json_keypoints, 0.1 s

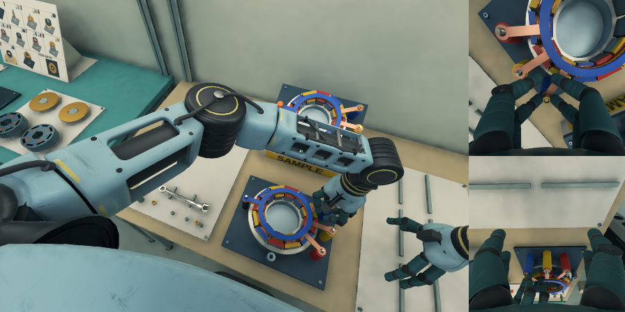R 351 -291 987, 0 26 -97, -100 1 0, 112, tips 19 -66 132, 19 66 131, -19 66 131, -19 -66 131. L 394 -127 975, -7 5 -100, 54 84 0, 9, tips 18 12 131, 19 -13 131, -19 -13 132, -19 13 131. Base. Camera 119 23 1530, 51 21 -83, 38 -93 0
{"right": {"points": [350.5, -321.9, 1103.1, 416.5, -291.8, 987.0, 284.8, -290.4, 987.2], "thumb": [18.9, -66.4, 131.5], "index": [18.6, 65.7, 131.4], "middle": [-18.6, 65.7, 131.4], "ring": [-18.6, -66.0, 131.1]}, "left": {"points": [403.3, -132.5, 1094.2, 402.3, -114.8, 974.7, 386.6, -139.2, 974.7], "thumb": [18.5, 12.4, 130.8], "index": [18.6, -12.8, 130.8], "middle": [-18.6, -13.0, 131.7], "ring": [-18.6, 12.6, 131.2]}, "base": [0.0, 0.0, 0.000]}

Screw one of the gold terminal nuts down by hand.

{"right": {"points": [350.8, -321.4, 1102.9, 416.8, -291.4, 986.8, 285.1, -290.0, 987.0], "thumb": [19.0, -66.3, 131.6], "index": [18.6, 65.6, 131.5], "middle": [-18.6, 65.6, 131.5], "ring": [-18.6, -66.6, 131.2]}, "left": {"points": [405.4, -130.4, 1093.5, 408.5, -112.7, 974.0, 387.4, -133.0, 974.0], "thumb": [18.5, 13.0, 131.6], "index": [18.6, -12.9, 131.5], "middle": [-18.6, -6.1, 130.0], "ring": [-18.6, 8.7, 130.1]}, "base": [-0.1, 0.0, 0.000]}
